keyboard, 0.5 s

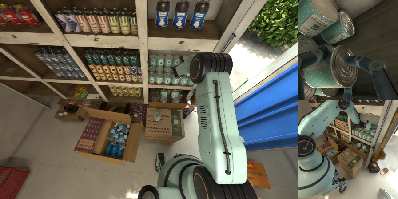R 367 569 689, 67 36 65, 74 -46 -50, 52, tips 0 -49 146, 6 2 144, -41 23 146. Base. Camera 1079, 0 85 52, 100 0 0

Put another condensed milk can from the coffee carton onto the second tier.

> d28 f3 w24 x15 middle -1 -1 -1
